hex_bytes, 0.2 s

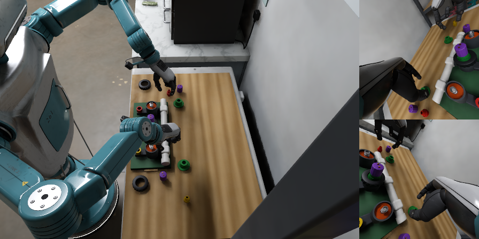R -13 768 465, 3 100 1, 83 -3 56, 22, tips 15 21 124, 15 73 125, 6 43 73. L -30 767 716, 3 100 -1, -90 3 44, 22, tips 15 -22 124, 15 -73 125, 6 -43 73. Base. Camera 900, 3 80 60, 100 -3 0

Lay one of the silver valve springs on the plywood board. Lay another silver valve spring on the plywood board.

9517097D37E6813805C488008008008008008008007FC80D94A8F37D08087FF800C6180080080080080080080080180D800800800
